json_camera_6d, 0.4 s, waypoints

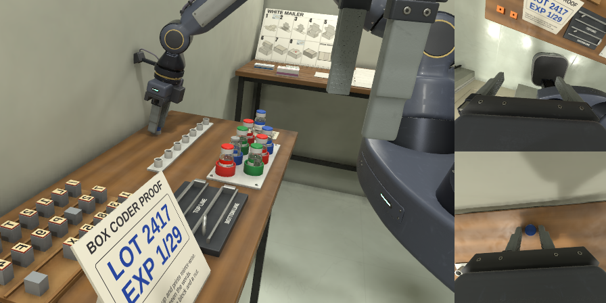R -176 -67 981, -28 86 42, 27 -35 90, 35. L 102 -43 308, -8 92 38, 4 -38 92, 110. Camera 353, 9 -92 -38
{"right": {"position": [-0.176, -0.067, 0.981], "rotation": [-0.921, -0.365, 0.137, 0.273, -0.351, 0.896], "gripper": 0.035}, "left": {"position": [0.102, -0.043, 0.308], "rotation": [-0.996, -0.094, 0.005, 0.041, -0.381, 0.924], "gripper": 0.110}}

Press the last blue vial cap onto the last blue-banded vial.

{"right": {"position": [-0.177, -0.062, 0.983], "rotation": [-0.920, -0.367, 0.137, 0.273, -0.351, 0.896], "gripper": 0.027}, "left": {"position": [0.102, -0.043, 0.308], "rotation": [-0.996, -0.095, 0.005, 0.041, -0.381, 0.924], "gripper": 0.110}}
